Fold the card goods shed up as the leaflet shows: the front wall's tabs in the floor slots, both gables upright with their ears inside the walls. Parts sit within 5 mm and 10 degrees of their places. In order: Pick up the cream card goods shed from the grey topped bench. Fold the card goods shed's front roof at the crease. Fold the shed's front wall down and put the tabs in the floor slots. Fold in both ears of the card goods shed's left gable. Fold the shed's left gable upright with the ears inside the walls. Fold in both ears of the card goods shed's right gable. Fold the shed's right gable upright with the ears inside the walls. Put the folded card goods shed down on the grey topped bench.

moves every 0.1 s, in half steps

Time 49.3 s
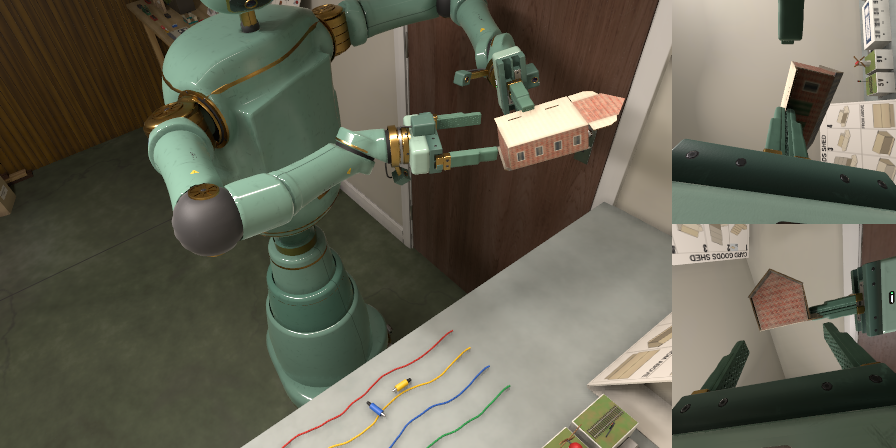C543 R551610416600501500500499600106e448595365 L572611429500501400532595501001e561602555

R524418501 L502500502499500398500
R538422502 L500500502499500398500
R542428502 L500500500501500395500
R536442502 L498498500501500395500
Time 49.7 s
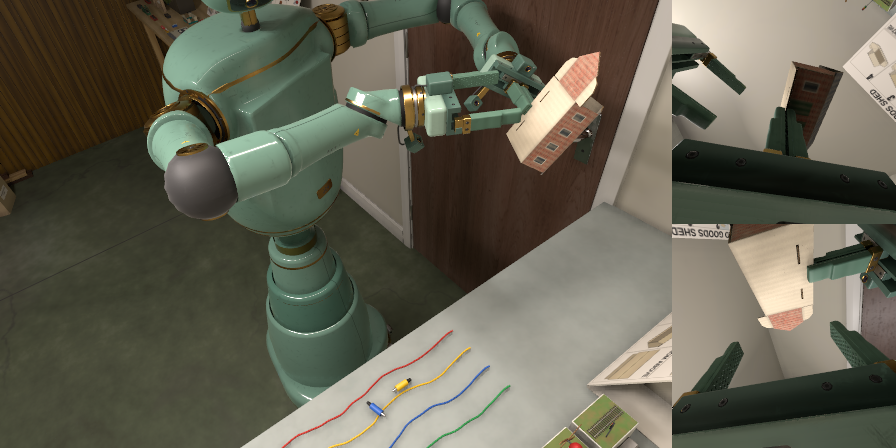C543 R559593416600501500500499600110e450582369 L572611429500501400590544500001e561606555

R526458501 L498498500500500405500
R514476501 L500498500500500442500
L500498500500500480500
hold
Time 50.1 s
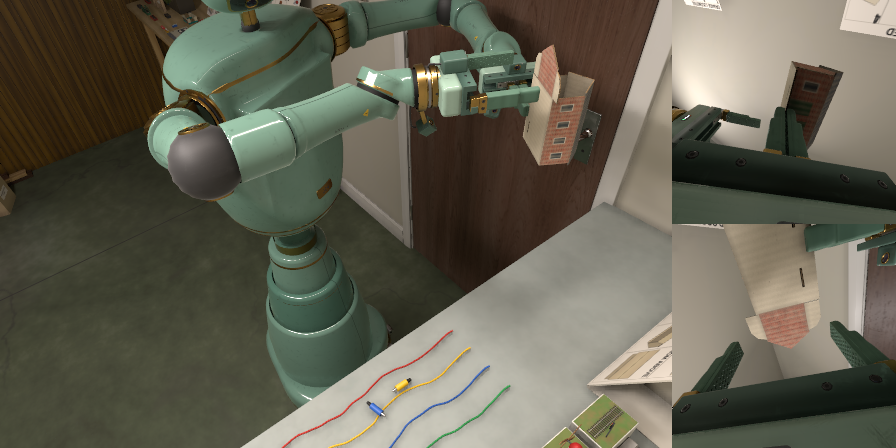C543 R563587416600501500500499600110e452578371 L572611429500501400600499500001e561607555

hold
hold
L498500500500500500500
R498502500
hold
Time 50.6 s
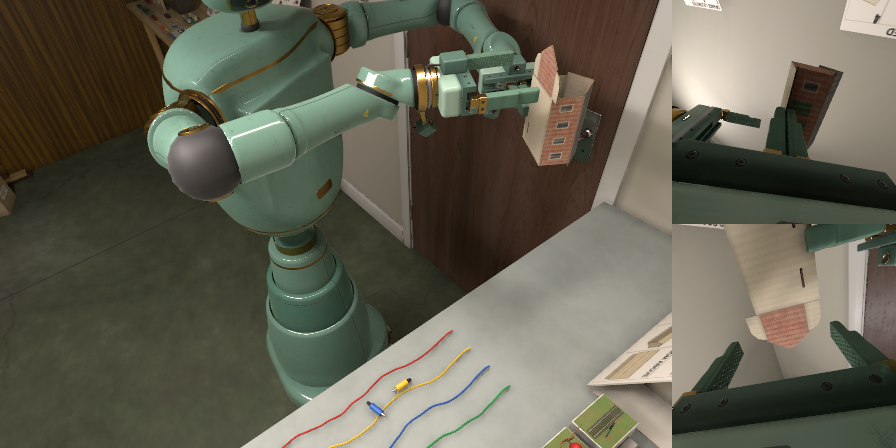C543 R563588416600501500500499600110e452579371 L572611429500501400600500500001e561607555

hold
hold
R521498504 L500498502
R541496506498502500500
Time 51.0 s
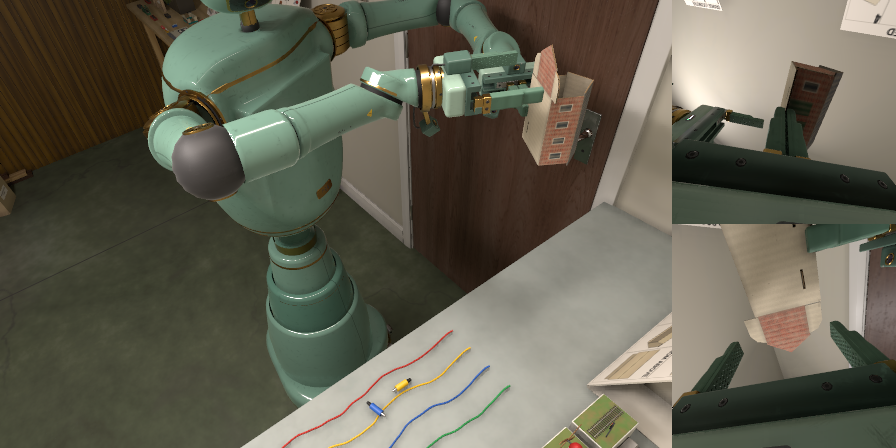C543 R565588416600500500500499600110e453579371 L572611429500501400600500500001e561607555

R545498505
R537500504
R520498502
R508498499
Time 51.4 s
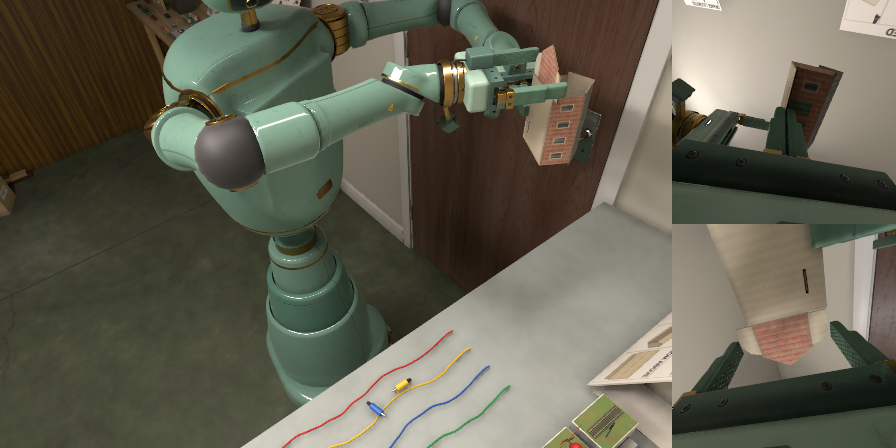C543 R572588416600501499501500600110e459579375 L572611429500501400600500500001e561607555

R502498500
hold
hold
R498500500500498500491
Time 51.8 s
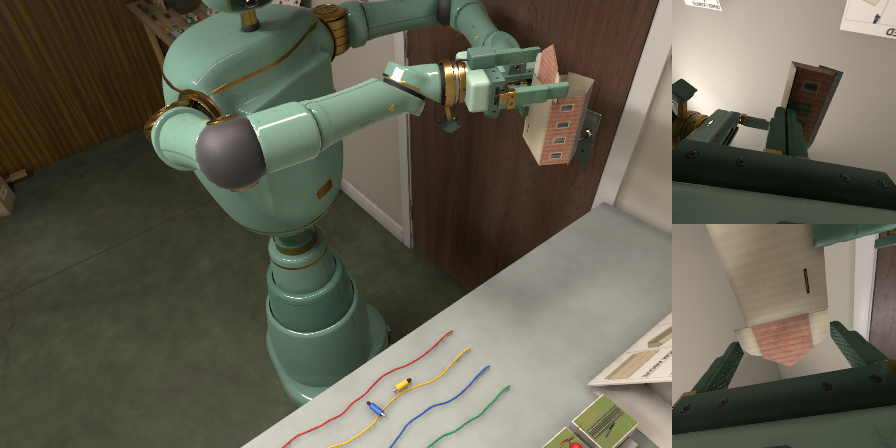C543 R573588416600501499501500600108e459579375 L572611429500501400600500500001e561607555

hold
R498498500500500500500
hold
hold
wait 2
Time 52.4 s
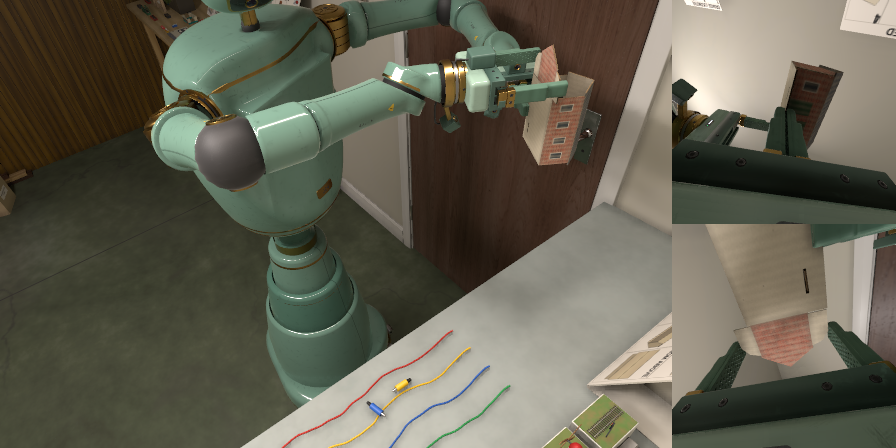C543 R573588416600501500500500600103e459579375 L572611429500501400600500500001e561607555

R504500500
R508500501
R510500501
R510498501500500500492
